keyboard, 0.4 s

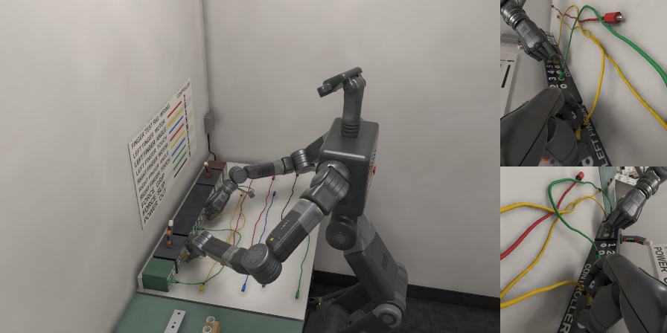R -195 1264 1640, -60 79 14, -22 1 -98, 8, tips 17 31 107, 18 64 108, 6 44 71, -10 41 63, -21 39 58. L -257 1265 1379, -61 79 10, -22 -5 -97, 7, tips 17 -31 107, 18 -64 108, 7 -43 74, -10 -41 63, -22 -40 56. Base. Camera 1296, -1 53 85, 100 1 0

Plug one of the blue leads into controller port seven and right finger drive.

R> d39 r30 w12 e7 x1 index 0 -1 0 middle 0 0 2 ring 0 0 2 L> d26 r27 s11 q4 index -1 1 0 ring 0 0 2 little 0 0 1
